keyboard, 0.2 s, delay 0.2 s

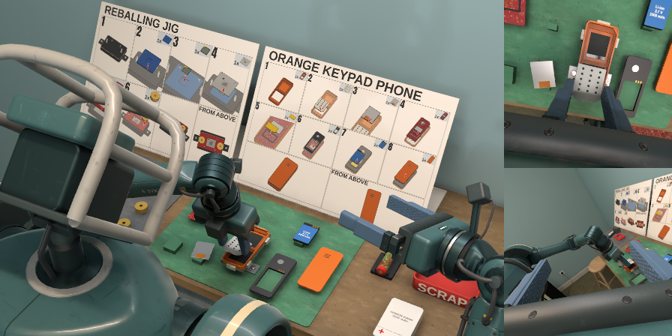R 160 746 823, -72 7 69, 66 35 66, 110. L -49 1039 1063, 13 97 21, 87 0 -50, 39. Camera 1105, -1 63 78, 100 1 0

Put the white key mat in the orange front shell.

L> f11 s7 x5
